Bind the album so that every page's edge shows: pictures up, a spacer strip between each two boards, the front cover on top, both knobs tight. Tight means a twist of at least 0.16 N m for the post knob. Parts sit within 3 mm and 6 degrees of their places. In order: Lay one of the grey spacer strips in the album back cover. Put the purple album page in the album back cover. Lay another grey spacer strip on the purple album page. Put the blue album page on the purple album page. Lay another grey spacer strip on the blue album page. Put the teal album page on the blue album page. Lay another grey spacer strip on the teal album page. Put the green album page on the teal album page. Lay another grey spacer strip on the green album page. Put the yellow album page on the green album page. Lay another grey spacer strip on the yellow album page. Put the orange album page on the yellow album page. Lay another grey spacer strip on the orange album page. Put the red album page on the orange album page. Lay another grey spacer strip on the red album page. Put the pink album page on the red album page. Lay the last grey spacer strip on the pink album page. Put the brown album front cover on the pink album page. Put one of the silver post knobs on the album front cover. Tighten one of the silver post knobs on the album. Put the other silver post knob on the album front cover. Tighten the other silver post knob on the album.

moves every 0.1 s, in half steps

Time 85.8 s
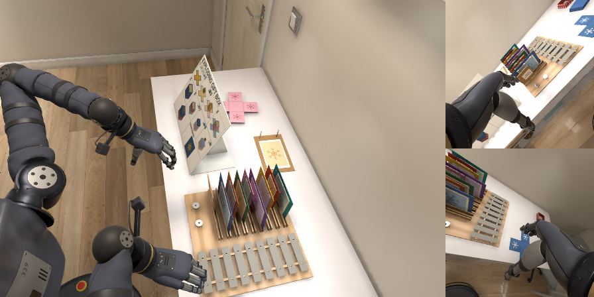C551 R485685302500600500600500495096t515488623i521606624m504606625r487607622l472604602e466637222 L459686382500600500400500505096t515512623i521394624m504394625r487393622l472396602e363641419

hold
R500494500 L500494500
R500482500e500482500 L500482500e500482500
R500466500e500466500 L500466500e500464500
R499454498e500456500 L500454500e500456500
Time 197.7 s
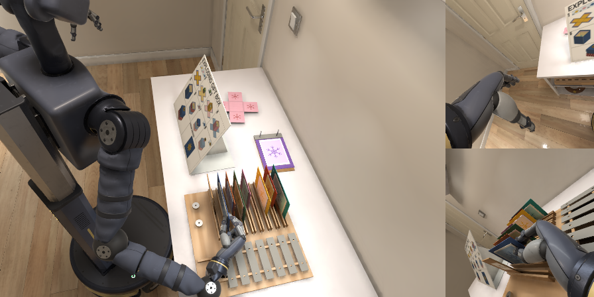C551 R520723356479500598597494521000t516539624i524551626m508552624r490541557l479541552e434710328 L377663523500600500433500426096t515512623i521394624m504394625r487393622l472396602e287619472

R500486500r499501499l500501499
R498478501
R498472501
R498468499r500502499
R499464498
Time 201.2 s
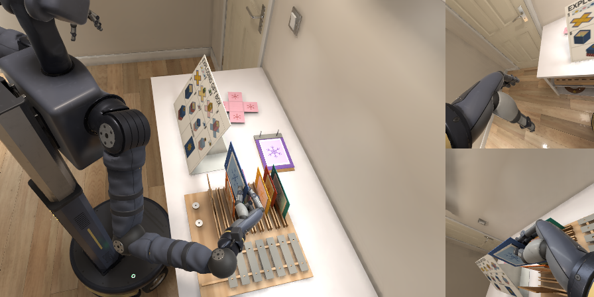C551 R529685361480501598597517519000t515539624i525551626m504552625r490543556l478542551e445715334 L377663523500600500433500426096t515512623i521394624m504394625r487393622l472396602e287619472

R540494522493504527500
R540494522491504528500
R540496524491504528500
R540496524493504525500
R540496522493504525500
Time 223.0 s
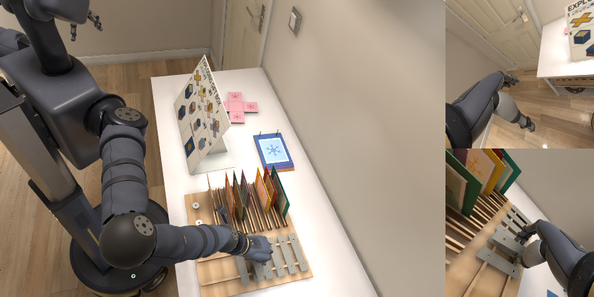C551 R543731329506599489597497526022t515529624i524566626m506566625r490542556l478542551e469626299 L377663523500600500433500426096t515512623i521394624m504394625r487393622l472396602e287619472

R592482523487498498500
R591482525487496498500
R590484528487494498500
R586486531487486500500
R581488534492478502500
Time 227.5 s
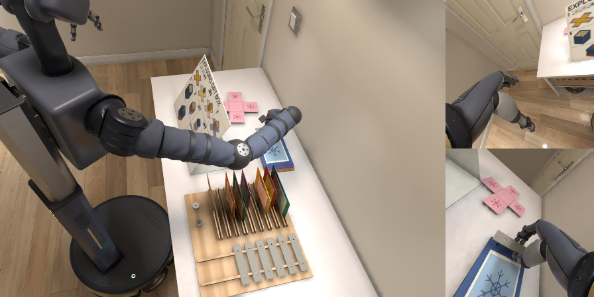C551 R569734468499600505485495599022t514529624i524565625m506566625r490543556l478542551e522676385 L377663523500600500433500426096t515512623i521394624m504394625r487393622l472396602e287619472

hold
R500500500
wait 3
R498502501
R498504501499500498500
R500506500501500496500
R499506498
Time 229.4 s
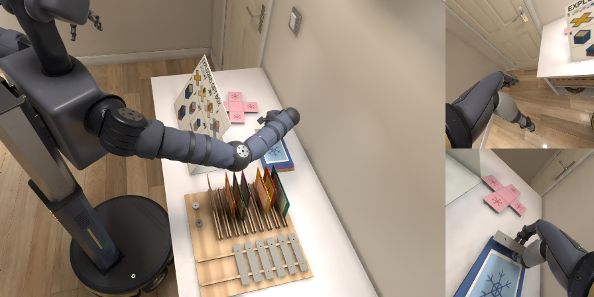C551 R568735468501600505485495599022t514529624i524565625m506566625r490543556l478542551e522677385 L377663523500600500433500426096t515512623i521394624m504394625r487393622l472396602e287619472

R500506500
R501506502
R501504502t502508498m500495498
R499504502
R498504501
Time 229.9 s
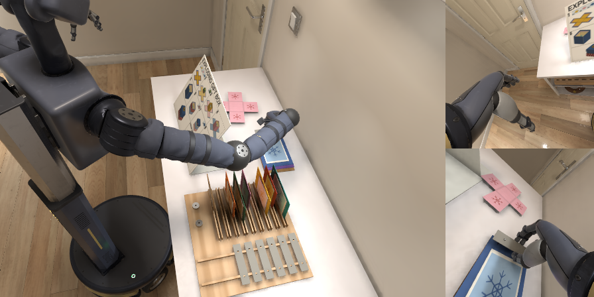C551 R568737468501600505485495599022t515528624i524565625m506565625r490543556l478542551e522677386 L377663523500600500433500426096t515512623i521394624m504394625r487393622l472396602e287619472

hold
hold
hold
R500504500
R500508500500502500500
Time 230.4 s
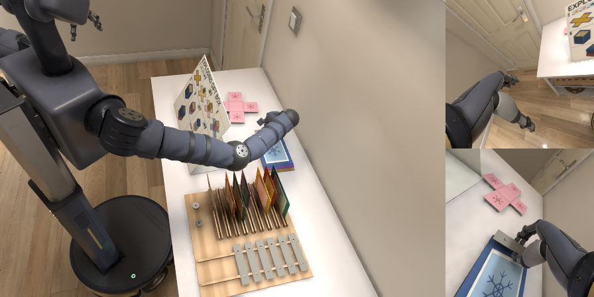C551 R568738468501600505485495599022t515528624i524565625m506565625r490543556l478542551e522678386 L377663523500600500433500426096t515512623i521394624m504394625r487393622l472396602e287619472

R500514500
R500516500
R501516498
R501512498t500509498i500498500m500497499
R502506499
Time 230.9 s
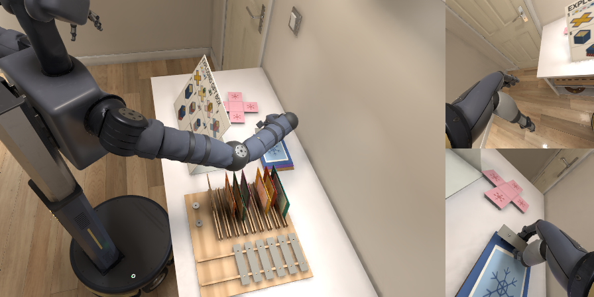C551 R568741468501600505486495599011t516536623i523562624m506562623r490543556l478542551e521679387 L377663523500600500433500426096t515512623i521394624m504394625r487393622l472396602e287619472

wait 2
Rt500502500i500499500m500499501
hold
Rt500503500i500498500m500499500
Rt500504499m500498499
Rt500503500m500499500
Rt500501500i500499500
Rt500499500i500501500m500502501
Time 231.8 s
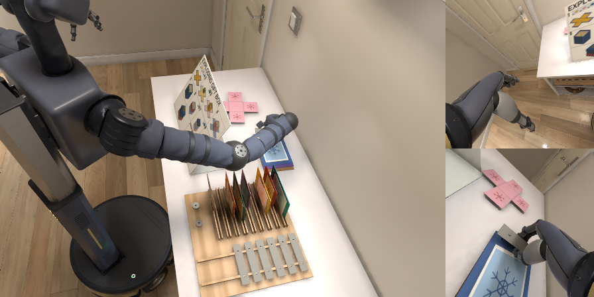C551 R569741468501600505486495599009t516537623i524562625m506560624r490543556l478542551e521679387 L377663523500600500433500426096t515512623i521394624m504394625r487393622l472396602e287619472

Rt500497500i500503500m500504501
Rt500496500i500504500m500505500
Rt500495500i500505500m500505500
Rt500491500i500505500m500507500r500498503l501499503
Rt500491501r500497504l500499503
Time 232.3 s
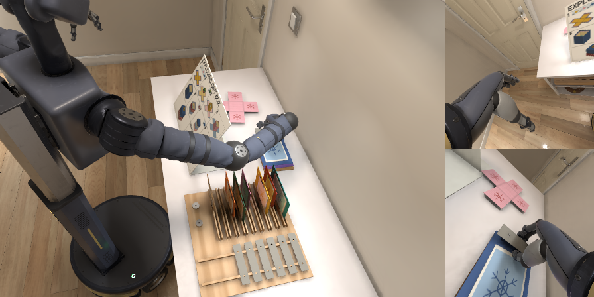C551 R569741468501600505486495599022t515531623i524567625m506567625r490543557l478541551e521679387 L377663523500600500433500426096t515512623i521394624m504394625r487393622l472396602e287619472

Ri500503501r500498507l501498506
Rt500496501l500499503
Rr500500504
Rl500500502
Rr500500502
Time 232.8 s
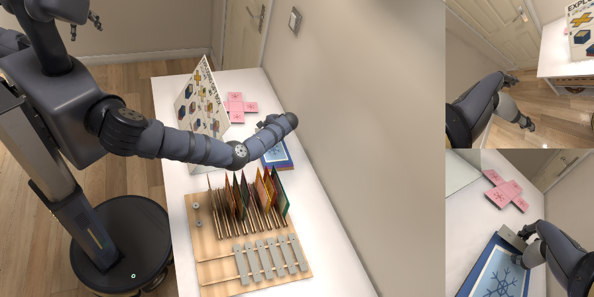C551 R569741468501600505486495599032t515523625i524571626m506570625r490540564l478539557e521679387 L377663523500600500433500426096t515512623i521394624m504394625r487393622l472396602e287619472

R500492500r500500502
R500484500l500500502
R500468500e509482487
R500456500l501500501
R501448502
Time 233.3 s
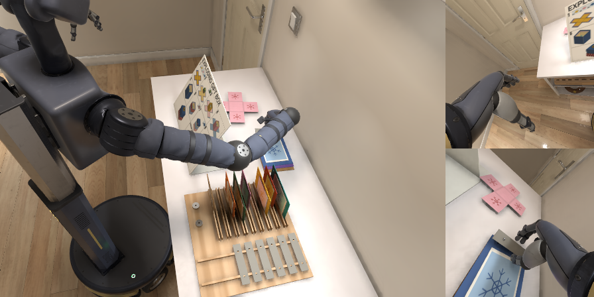C551 R569734468502600505486495599032t515523625i524571626m506571625r490540566l479539559e522676385 L377663523500600500433500426096t515512623i521394624m504394625r487393622l472396602e287619472

R498452501
R498462501
R500476500
R500490500
hold
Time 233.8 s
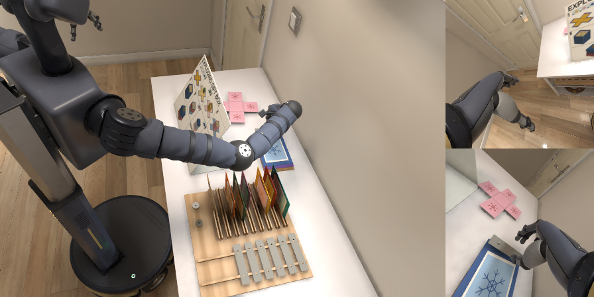C551 R568727468502600505486495599032t515523625i524571626m506571625r490540566l479539559e524673382 L377663523500600500433500426096t515512623i521394624m504394625r487393622l472396602e287619472

R500500500
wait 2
R494502495
R487504491
R475510487
R465512481
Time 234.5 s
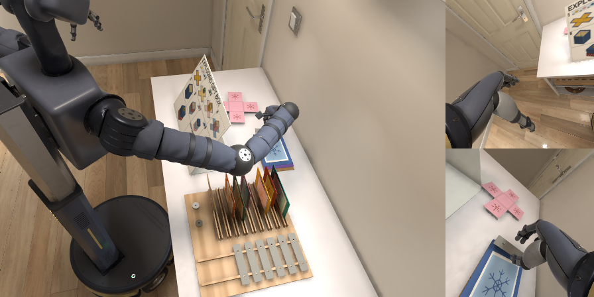C551 R565728466502600505486495599032t515523625i524571626m506571625r490540566l479539559e524674379 L377663523500600500433500426096t515512623i521394624m504394625r487393622l472396602e287619472

R465518479
R472518481
R482518489
R493516496
R498510501
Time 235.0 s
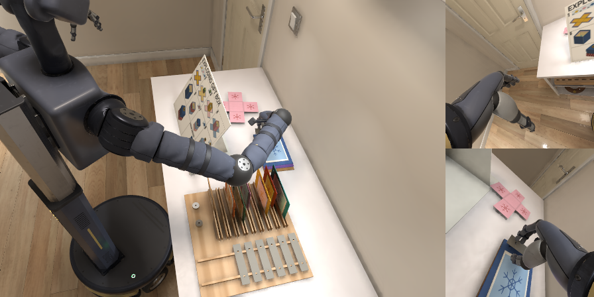C551 R559733463502600505486495599032t515523625i524571626m506571625r490540566l479539559e523676371 L377663523500600500433500426096t515512623i521394624m504394625r487393622l472396602e287619472

R500508500
R500506500
R500506500
R498506501
R498506501
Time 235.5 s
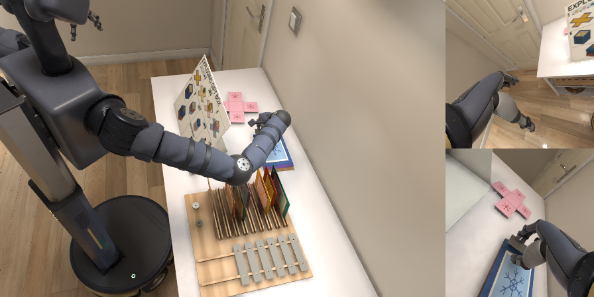C551 R559734463501600505486495599032t515523625i524571626m506571625r490540566l479539559e522677372 L377663523500600500433500426096t515512623i521394624m504394625r487393622l472396602e287619472

R498504501
R500504500
hold
hold
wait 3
R500492500
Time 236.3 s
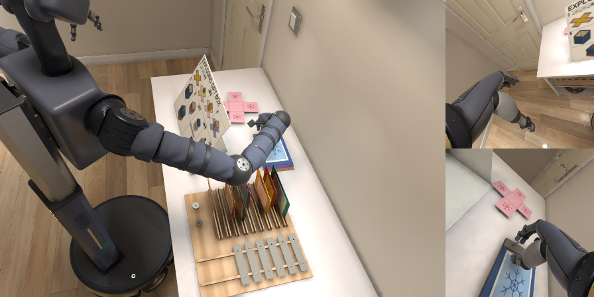C551 R559735463501600505486495599032t515523625i524571626m506571625r490540566l479539559e522678372 L377663523500600500433500426096t515512623i521394624m504394625r487393622l472396602e287619472

R499484498
R499472498e508482491
R498466499
R498468499
R498478501
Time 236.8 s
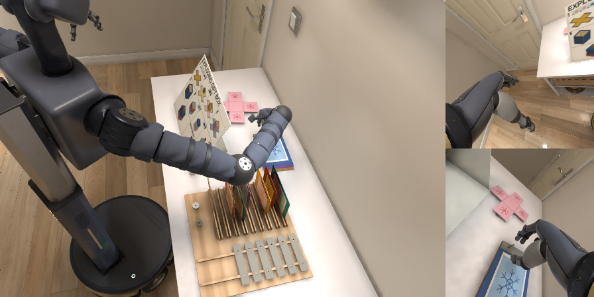C551 R559728463502600505486495599032t515523625i524571626m506571625r490540566l479539559e523674370 L377663523500600500433500426096t515512623i521394624m504394625r487393622l472396602e287619472

R500490500
hold
hold
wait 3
Re491520505
Re486534508
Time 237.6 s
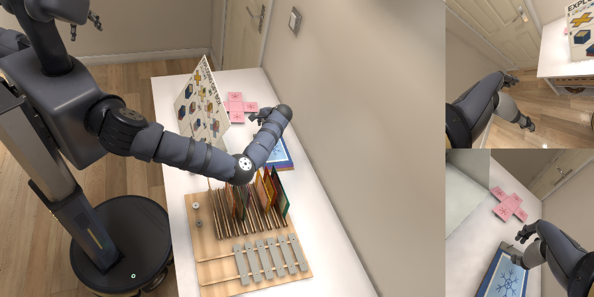C551 R559727463502600506486495599032t515523625i524571626m506571625r490540566l479539559e523675370 L377663523500600500433500426096t515512623i521394624m504394625r487393622l472396602e287619472

R498500501e484536511
Re484534511
Re483534513
Re482534516
Re486528515
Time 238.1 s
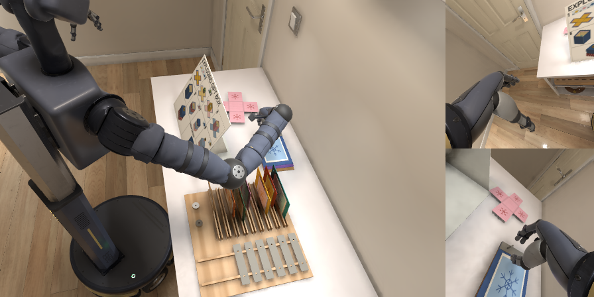C551 R559727463501600506486495599032t515523625i524571626m506571625r490540566l479539559e518685374 L377663523500600500433500426096t515512623i521394624m504394625r487393622l472396602e287619472

hold
R500500500
hold
hold
R503498495
R505496490503502503500
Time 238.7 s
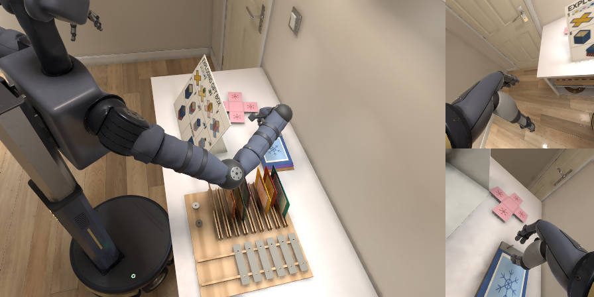C551 R559727463502600505486495599032t515523625i524571626m506571625r490540566l479539559e518686374 L377663523500600500433500426096t515512623i521394624m504394625r487393622l472396602e287619472

R511490482507506508500
R517486472508508512500
R522478460511512516500
R525472451513514517500
R529468443514516521500
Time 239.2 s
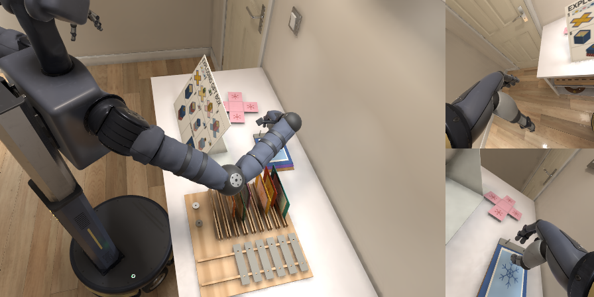C551 R563722455491599514496485599032t515523625i524571626m506571625r490540566l479539559e518686368 L377663523500600500433500426096t515512623i521394624m504394625r487393622l472396602e287619472

R533466442515518523500
R532468440516518525500
R530468441516518525500
R528468440516518525500
R524472439516516525500
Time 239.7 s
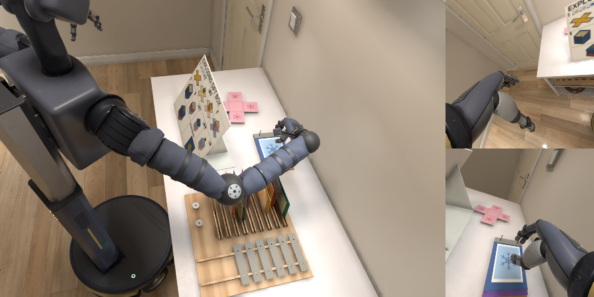C551 R571713440474591531517472595032t515523625i524571626m506571625r490540566l479539559e517684358 L377663523500600500433500426096t515512623i521394624m504394625r487393622l472396602e287619472

R522476439517516522500
R518480440517518522500
R513482438515518523500
R508486437516518525500
R508488435516518525500
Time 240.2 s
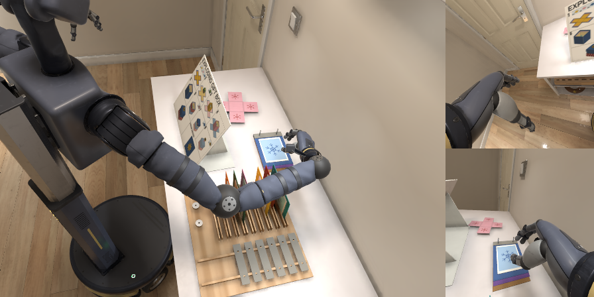C551 R575707424462578550538464585032t515523625i524571626m506571625r490540566l479539559e514684349 L377663523500600500433500426096t515512623i521394624m504394625r487393622l472396602e287619472

R506488436516516525500
R505486434516516525500
R505488434515518523500
R504488436517518522500e478500461
R502488437518516524500
